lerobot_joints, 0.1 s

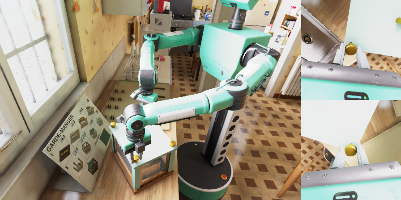R joints 88 1 -97 66 -89 82 -151, 650 89 227, 0 0 -100, 59 -81 0, 26. L joints 88 26 -96 38 -86 84 108, 809 352 231, -1 1 -100, -99 -11 0, 26. Torso joints 848. Base. Camera 982 802 837, -37 -74 -56, -91 42 4
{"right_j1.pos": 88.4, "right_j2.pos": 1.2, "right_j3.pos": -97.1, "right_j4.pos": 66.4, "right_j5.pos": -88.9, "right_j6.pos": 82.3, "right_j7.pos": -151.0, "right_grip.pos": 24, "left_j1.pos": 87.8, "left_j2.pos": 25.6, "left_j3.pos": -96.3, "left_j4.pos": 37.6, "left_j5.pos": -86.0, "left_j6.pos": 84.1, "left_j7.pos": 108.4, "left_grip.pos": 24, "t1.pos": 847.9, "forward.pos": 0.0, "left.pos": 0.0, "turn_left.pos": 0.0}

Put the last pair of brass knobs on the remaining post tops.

{"right_j1.pos": 88.2, "right_j2.pos": 1.1, "right_j3.pos": -97.3, "right_j4.pos": 66.3, "right_j5.pos": -89.1, "right_j6.pos": 82.1, "right_j7.pos": -151.0, "right_grip.pos": 15, "left_j1.pos": 87.5, "left_j2.pos": 25.5, "left_j3.pos": -96.3, "left_j4.pos": 37.6, "left_j5.pos": -86.0, "left_j6.pos": 83.8, "left_j7.pos": 108.3, "left_grip.pos": 0, "t1.pos": 847.9, "forward.pos": 0.0, "left.pos": 0.0, "turn_left.pos": 0.0}
